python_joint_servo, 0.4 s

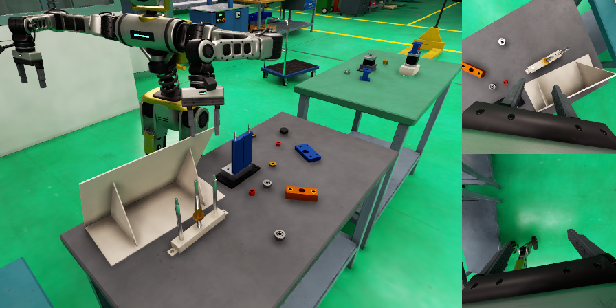R joints 109 84 -101 119 -89 89 -145, 373 -367 292, 13 0 -99, 0 -100 0, 110. L joints 116 85 -108 105 -99 87 -127, 419 471 306, 23 16 -96, 55 -83 0, 55. Torso joints 483. Base. Camera 1023 872 703, -74 -39 -55, -47 88 0
right.servo_j([1.896, 1.462, -1.766, 2.075, -1.553, 1.557, -2.532])
right.gripper.move(0.110)
left.servo_j([2.016, 1.477, -1.883, 1.825, -1.726, 1.517, -2.216])
left.gripper.move(0.055)
torso.move(0.483)
base.move(0.000, 0.000, 0.000)

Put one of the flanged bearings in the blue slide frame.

right.servo_j([1.897, 1.460, -1.766, 2.075, -1.553, 1.559, -2.529])
left.servo_j([1.872, 1.538, -1.944, 1.683, -1.870, 1.270, -2.193])
